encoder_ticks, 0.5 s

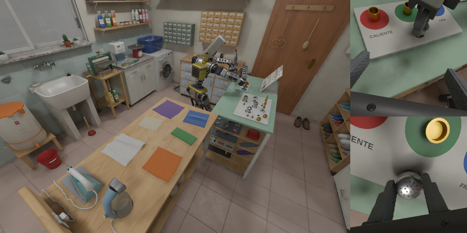R joints 58 47 -51 93 -111 104 64, 477 -280 895, 0 0 -100, -48 -88 0, 37. L joints 84 5 -91 56 -50 55 116, 519 -142 952, -11 -77 -63, -99 14 0, 110. Torso joints 389. Base. Camera -1332 -1322 1797, 44 64 -63, 83 -56 1
2705,2582,1469,3102,781,3235,2778,37,3000,2105,1012,2682,1480,2670,3369,110,389,0,0,2048

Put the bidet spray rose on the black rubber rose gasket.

2696,2590,1467,3109,780,3224,3349,32,2996,2103,1012,2679,1479,2669,3366,110,392,0,0,2048
